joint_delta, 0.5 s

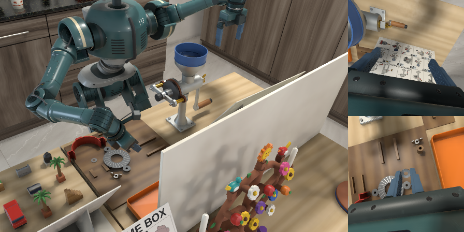R joints 59 47 -44 79 -83 93 -64, 528 -249 910, 0 57 -82, 100 -1 0, 20. L joints 128 47 -97 88 116 -111 44, 440 264 1150, 0 0 -100, 0 100 0, 110. Torso joints 330. Base. Camera 1192 -697 1682, -58 54 -62, 64 77 7

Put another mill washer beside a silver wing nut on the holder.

R585457334390235537441495 L500500500499500500500500 B500500500
